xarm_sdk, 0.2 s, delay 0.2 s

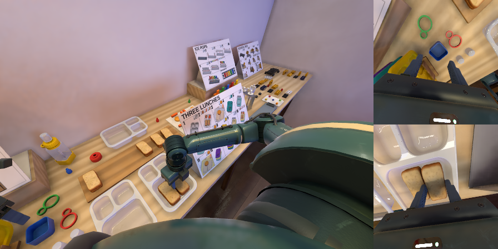R 341 -169 44, 0 0 -100, 18 -98 0, 45. L 476 290 130, 0 0 -100, -77 -64 0, 64. Base. Head -34 41. Camera 99 -47 582, 62 -42 -66, -56 -83 0
right.set_servo_cartesian([340.6, -169.1, 44.1, 179.8, 0.0, 10.2])
right.set_gripper_position(351)
left.set_servo_cartesian([476.3, 289.6, 129.8, -179.8, -0.1, -50.1])
left.set_gripper_position(491)
base.move(0.0, 0.0, 0.0)
head.move(-34.0, 41.5)

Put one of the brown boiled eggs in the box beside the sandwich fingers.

right.set_servo_cartesian([340.6, -169.1, 45.6, 179.8, 0.0, 10.2])
right.set_gripper_position(467)
left.set_servo_cartesian([476.0, 289.5, 130.0, -179.8, -0.1, -50.1])
